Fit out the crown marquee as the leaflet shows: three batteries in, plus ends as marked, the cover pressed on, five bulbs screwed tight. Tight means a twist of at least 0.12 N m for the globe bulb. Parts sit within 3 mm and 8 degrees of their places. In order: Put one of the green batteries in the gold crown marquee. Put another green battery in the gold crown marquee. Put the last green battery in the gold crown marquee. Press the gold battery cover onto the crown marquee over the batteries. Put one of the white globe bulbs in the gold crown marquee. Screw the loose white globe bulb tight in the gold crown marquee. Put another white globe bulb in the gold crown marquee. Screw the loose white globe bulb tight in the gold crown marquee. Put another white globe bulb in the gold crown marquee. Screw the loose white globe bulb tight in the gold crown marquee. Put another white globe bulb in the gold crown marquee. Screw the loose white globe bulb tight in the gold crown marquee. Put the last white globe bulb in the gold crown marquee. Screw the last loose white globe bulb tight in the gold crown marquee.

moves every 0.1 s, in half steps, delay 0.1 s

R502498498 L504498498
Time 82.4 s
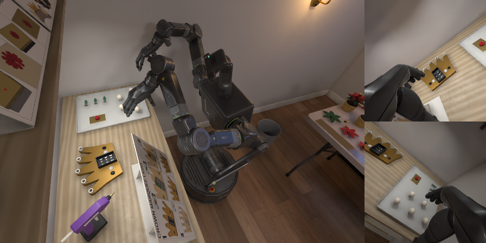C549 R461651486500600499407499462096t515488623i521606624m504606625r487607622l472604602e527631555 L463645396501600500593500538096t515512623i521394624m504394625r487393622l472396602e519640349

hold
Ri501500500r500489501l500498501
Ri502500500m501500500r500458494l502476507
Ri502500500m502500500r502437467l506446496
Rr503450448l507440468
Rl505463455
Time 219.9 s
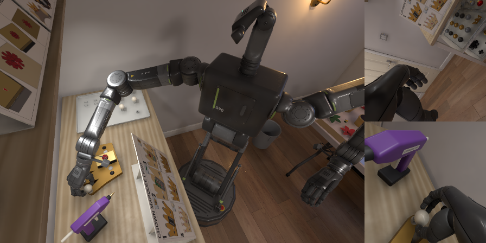C549 R405709331500600499452499412031t515523625i523569625m506568625r490540566l478539560e437635423 L642685316504589455594511531060t515491624i521416625m504416625r488415622l473416611e681572367

R499500498500502500500i500496501
R500500500500508500500i500495500m500501500
R503502501502534499500t500502499i500498499m500499499e505518502
R501502502502560499500t501508498i500496498m500495498r500500499l501500499e509534497
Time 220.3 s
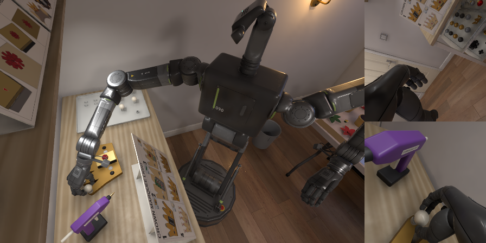C549 R405709331500600499443500418031t515521624i524567626m506567626r490540566l478539560e437636423 L642685316504589455594511531060t515491624i521416625m504416625r488415622l473416611e680572367

R498502501500578500500t501514497i499492498m500491497r500500497l501500497
R498502501500590500500t501517496i499490497m500489496
R498502501501598502500i498491498r500500497l501500497
R499502503501602502500m500490497r500500497l501501497
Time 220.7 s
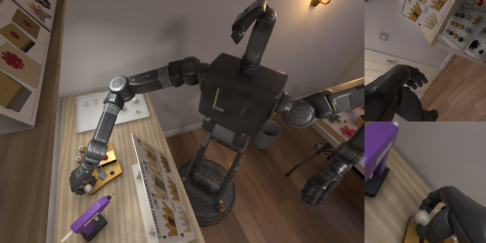C549 R405709331500600499410500457027t515524624i524566625m506566625r490540563l479539557e440643416 L642685316504589455594511531060t515491624i521416625m504416625r488415622l473416611e680572367

R499500503502602499500e523520417
R500500500502600499500r500500497l500500498
R500502500502602499500r500501497l500500498
R501502502502602499500e545500394
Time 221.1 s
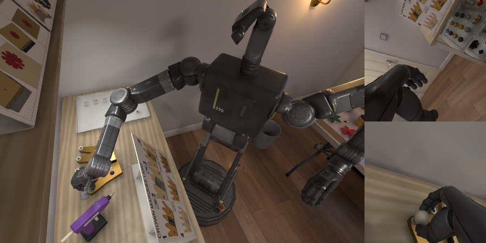C549 R405709331499600499404500528027t515524624i524565625m506566626r490540560l479540554e446647398 L642685315504589455594511531060t515491624i521416625m504416625r488415622l473416611e680572367

R503500501502578499500
R503500501503540501500i499492498r500501498l500501499
hold
hold
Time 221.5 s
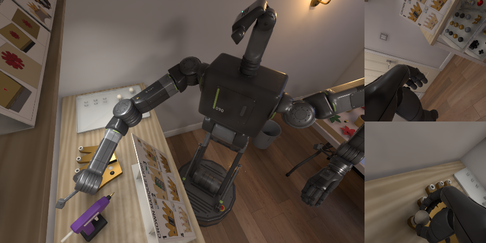C549 R405709332499600501426499568027t515524624i524565625m506566626r490541557l479540552e451646387 L642685315504589455594511531060t515491624i521416625m504416625r488415622l473416611e680572367

Rt501513497i499494498m500493497r500501499
Rt500504499i500498499m500498499r499500500
Rt500499500i500501500m500501500r500500501
R500500500499490498500t500499500i500501500m500501500
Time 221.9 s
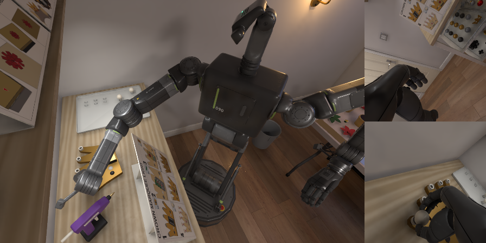C549 R405709332499600501426499568029t516523624i524567625m507567626r490541557l478541552e451646387 L642685315504589455594511531060t515491624i521416625m504416625r488415622l473416611e680572367

R500500500499454498500t500498500i499502500m500502500
R497500499500416500500t499498500i499502500m500502500
R497500499498396501500t500496500i500503500m500503500e452486603
R499500498498392501500t500498500i500504500m500504500r500499501l500499501
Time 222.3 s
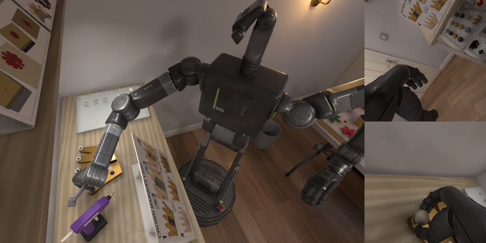C549 R405709331499600500401499515036t515519624i524570625m507570626r490541557l478541552e444645401 L642685316504589455594511531060t515491624i521416625m504416625r488415622l473416611e680572367

R500498500499390498500t500500501i500504500m500504500r500500502
R499498498499390498500r500499506l500499505
R499498498499392498500e480470575
R499498498497394499500
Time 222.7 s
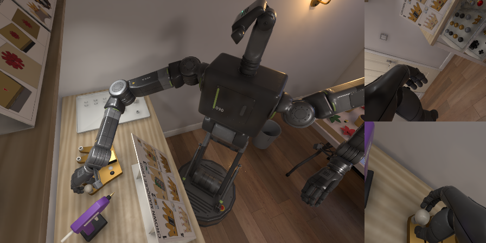C549 R406709331500600501420501441039t515520625i524573625m507574626r491540563l478539557e439641419 L642685316504589455594511531060t515491624i521416625m504416625r488415622l473416611e680572367

R497496497497410499500r500500502l500500502e489470534
R495498498498428501500r500500502
R497498497498436501500l500500502
R497498497497452499500r499500502
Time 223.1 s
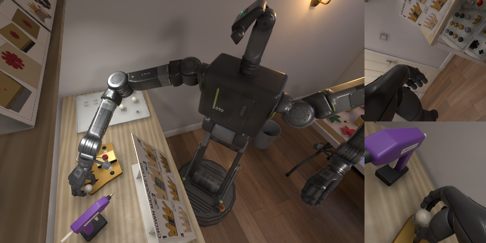C549 R406709331500600500456500410039t515520625i524573625m507574626r491540565l478539558e437636424 L642684316504589455594511531060t515491624i521416625m504416625r488415622l473416611e680572367

R497498497497476499500l501500501
hold
hold
hold
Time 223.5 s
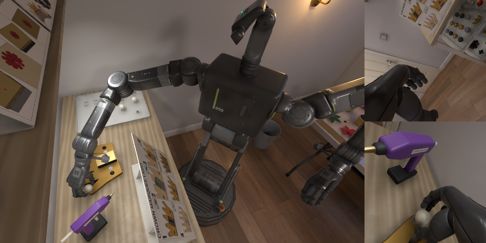C549 R406709331500600499466499406039t515520625i524573625m507574626r490540566l479539559e437637424 L642685316504589455594511531060t515491624i521416625m504416625r488415622l473416611e680572367

R497500499t500507500i500495500m500494500
hold
R497498499t500506500i500495500m500494500
Rt499501499i500495500m500494499
R499498496500502500500t500505499i500498500m500497499
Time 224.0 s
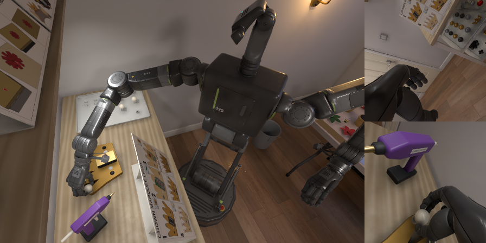C549 R405709331501600499465499406030t515523625i524568626m507567626r490540566l479539559e437637424 L642685316504589455594511531060t515491624i521416625m504416625r488415622l473416611e680572367

R499500498500506500500t500513497i499496499m499495498r500500498l500500499
R500500500500526500500t501520495i499494498m499493497r500500497l500500497e502508506
R500500500501550502500t502521495i499493498m500492497l501500497e506524506
R499500498501564502500t502520495i499491498m500491497r500500497e513540500
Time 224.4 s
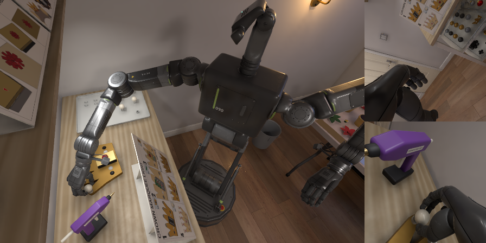C549 R405709331500600500444500417027t515526625i524568625m506567626r490540563l479539557e438639424 L642684316504589455594511531060t515491624i521416625m504416625r488415622l473416611e680572367

R499500498500578500500r500500497l501501498
R499500498500590500500l500500498
R499500496500598500500r500500497l500500498
R499500496500600500500l500500498
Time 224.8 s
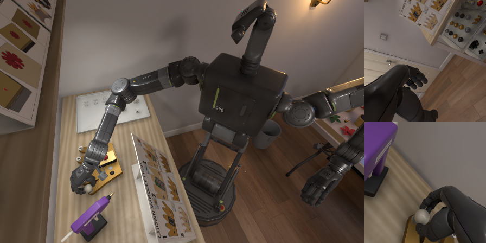C549 R405709331500600499409500459027t515525625i524568626m506567626r490540561l479540555e441646419 L642685316504589455594511531060t515491624i521416625m504416625r488415622l473416611e680572367

R499500496502602499500r500501497l500501498
R499500498503602501500e528516407
R499500498503600501500t503520495r500501498l500501498
R499500498502596499500e536498400
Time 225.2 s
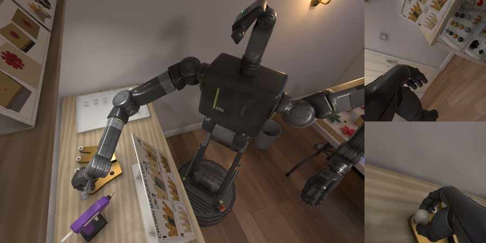C549 R405709331499600499407499537027t514526625i524568626m506567626r490541558l478541552e446650401 L642685316504589455594511531060t515491624i521416625m504416625r488415622l473416611e680572367

R500500500502564499500
R500500500502528499500t504519494r500501499l500501499
R500500500
hold
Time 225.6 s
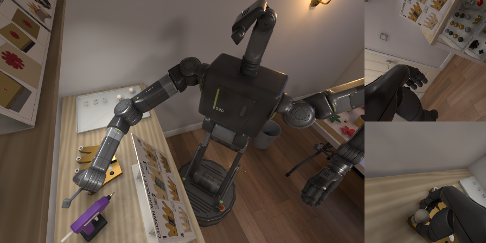C549 R405709331499600500417499556027t515526625i524568626m506567626r490541557l478542551e450649392 L642685315504589455594511531060t515491624i521416625m504416625r488415622l473416611e680572367

Rt503519495i498491497r500502499
Rt501511498i499495499m500495498r500501500
Rt500501500i500499500m500499500r500499500
Rt500499500i500501500m500501500
R498498501500498500500t500499500i500501500m500502500
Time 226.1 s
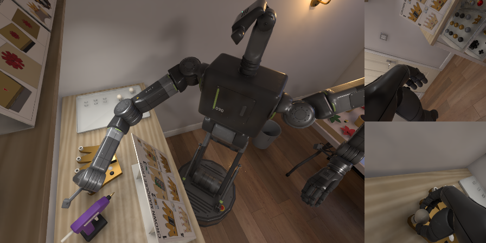C549 R405709331499600500417499555030t515524625i524569626m506568626r490541556l478542551e450649392 L642685316504589455594511531060t515491624i521416625m504416625r488415622l473416611e680572367

R498500501500480500500t500498500i500502500m500502500
R498500501500444500500t500498500i500502500m500503500
R498500501500414500500t500496500i500504500m500505500r500500503l501498502
R498500501500402500500t500497500m500503500r500499503l500499503e463484592
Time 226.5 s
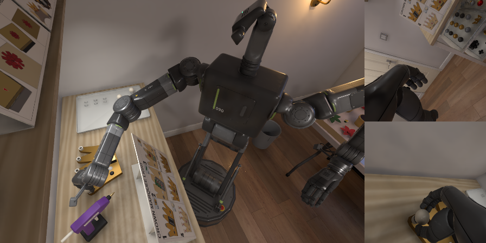C549 R405709331499600500403499523036t515522625i524572626m506572626r490541557l478541551e445649402 L642685315504589455594511531060t515491624i521416625m504416625r488415622l473416611e680572367

R500500500499400498500i500501500r500499507l501498506
R499500498499400498500m500500499l500499504
R499500498500400500500l500500502
R499500498498404501500r500500502l500500502
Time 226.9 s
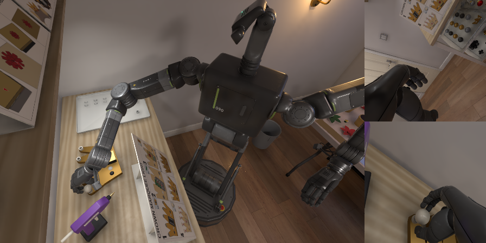C549 R405709331499600500411500454039t515520625i524573626m506573625r490540564l478540556e440645419 L642685316504589455594511531060t515491624i521416625m504416625r488415622l473416611e680572367

R499500498497408499500r500500502e485464540
R499498498499420498500
R496496499499430498500r500500501l500500501
R497498497497444499500
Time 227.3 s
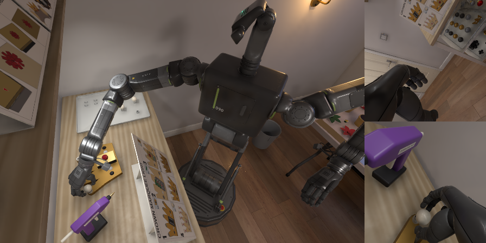C549 R406709331500600500453500412039t515520625i524573626m506573625r490540565l478540558e438640424 L642685316504589455594511531060t515491624i521416625m504416625r488415622l473416611e680572367

R495498498498468501500l501500501
hold
hold
Rt500502499i500497499m500499500
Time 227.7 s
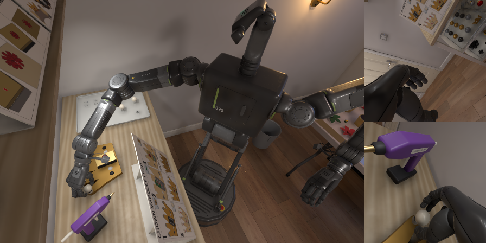C549 R405709331500600500466499406039t515520625i524573626m506573625r490540566l479540559e438640424 L642685316504589455594511531060t515491624i521416625m504416625r488415622l473416611e680572367

Rt500506499i500493499m500495500
hold
R497500499t500504500m500495500
R497500499500502500500t500498500i499501500m500495500
R497500499500506500500t500502500i499499500m500499500
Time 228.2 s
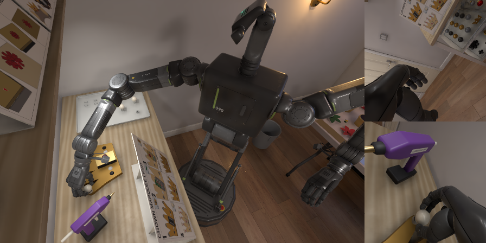C549 R405709330500600499465499406030t515523624i524568625m506568626r490540566l479540559e438640424 L642685316504589455594511531060t515491624i521416625m504416625r488415622l473416611e680572367

R500502500500528500500t500509498i499496499m500497498r500501498l500500499e504512505
R500502500500552500500t501513497i499494499m500496498r500500497l500500497e511532507
R500500500500566500500e515544499
R497500499500582500500t502512497m500494498r500500497l501500498
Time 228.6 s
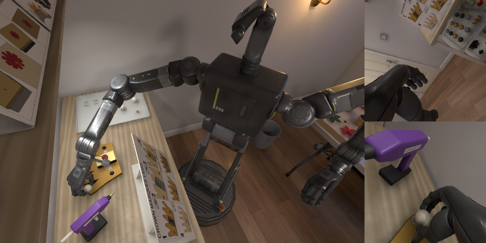C549 R405709331500600499443499418028t515525624i524568625m506568625r490540563l479540557e440645425 L642685316504589455594511531060t515491624i521416625m504416625r488415622l473416611e680572367

R497502499500594500500t502513497i499492498r500500497l501501498
R497502499500600500500t502514497i499491498m500493498l500500498
R497502499500600500500r500500497l500500498
R499502498502600499500t501516497i499491498m499492498l500500498
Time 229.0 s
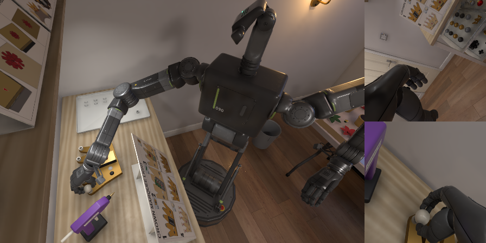C549 R405709331500600499404499471028t515525624i524567625m507568625r491540560l479540555e444652414 L642685316504589455594511531060t515491624i521416625m504416625r488415622l473416611e680572367

R500502500502600499500t501516496m499493498r500501497l500501498
R500502500502600499500e531498399
R500502500503592501500
R500500500503556501500t502516496r499501499l500501499
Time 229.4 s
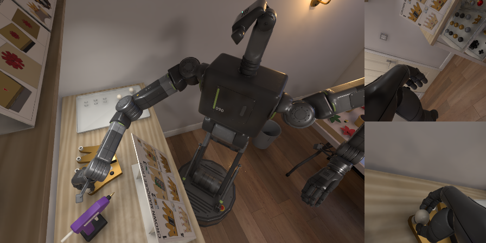C549 R405709331499600499409500541027t515525624i524567625m506567625r491541557l479541552e450653395 L642685316504589455594511531060t515491624i521416625m504416625r488415622l473416611e680572367

R501500502502520499500
hold
Rr500501499l500500499
Rt501515496
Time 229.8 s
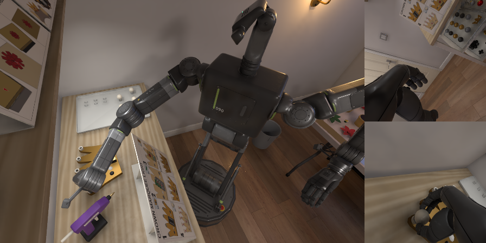C549 R405709331499600500417499556027t516525624i524567625m506567625r490542557l478542551e451652392 L642685315504589455594511531060t515491624i521416625m504416625r488415622l473416611e680572367

Rt500507498i499496499m500497499
Rt499500500i500501500m500501500r500499501l500500501
Rt500499500
Rt500499500i500502500m500502500
R498500501500474500500t500498500i500502500m500502500
R498500501500438500500t500497500i500503500m500503500
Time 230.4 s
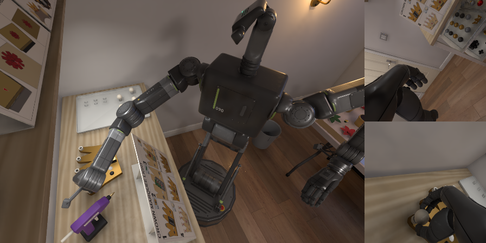C549 R405709332499600500416499554032t516523624i524570625m506569625r490541557l478542552e451653394 L642685316504589455594511531060t515491624i521416625m504416625r488415622l473416611e680572367

R498500501500412500500m500503500
R498500501499404498500i500502500r500500503l500500501e463486592
R497500499499402498500t499499500m500502500r500499504l501497503
R497498499497402499500l501499503
